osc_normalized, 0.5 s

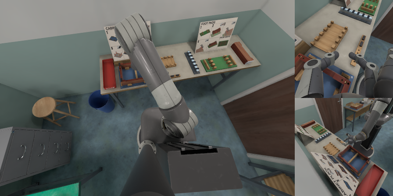R 617 20 146, 39 -65 -65, -84 -54 3, 29, tips 0 -27 175, 30 125 157, 0 25 178, -30 125 157. Base. Camera -3 153 903, 37 -2 -93, -6 -100 0

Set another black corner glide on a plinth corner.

[-0.140, -0.711, -0.023, -0.010, -0.009, -0.517, 0.62, 0.000, 0.000, 0.000, 0.000, 0.000, 0.000, 0.000, 0.000, 0.000, 0.000, 0.000, 0.000, 0.000, 0.000, 0.000]
